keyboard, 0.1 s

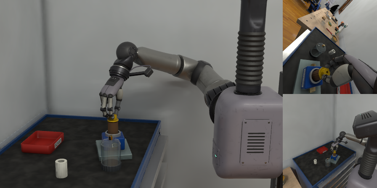R -86 407 1302, 1 100 2, -55 2 -84, 16, tips 12 25 104, 21 53 105, 4 55 105, -8 36 47. Base. Camera 532, 0 25 97, 100 0 0

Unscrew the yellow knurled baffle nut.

> r1 w1 q12 x15
